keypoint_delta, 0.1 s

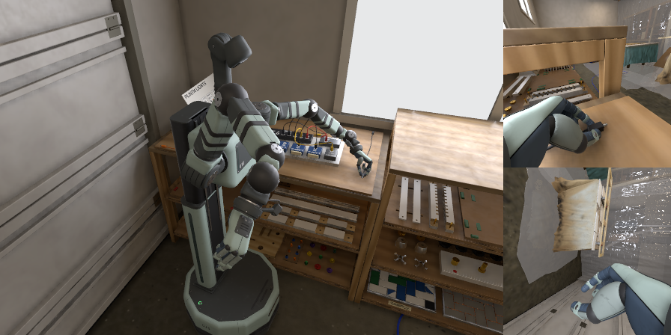R -85 578 463, -64 77 -4, 5 0 -100, 11, tips 13 22 104, 13 56 105, 6 37 62, -8 34 55. L 515 974 1279, -24 72 -65, -94 0 35, 1, tips 14 -30 103, 14 -49 104, 5 -37 54, -8 -35 48. Base. Camera 996, -2 58 81, 100 3 0

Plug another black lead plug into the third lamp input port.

R500500500501500496500500505t500500500i500500500m500500500r500500500 L500494500503501498495501501t500488495i502512495m500500500r500500500 B500500500
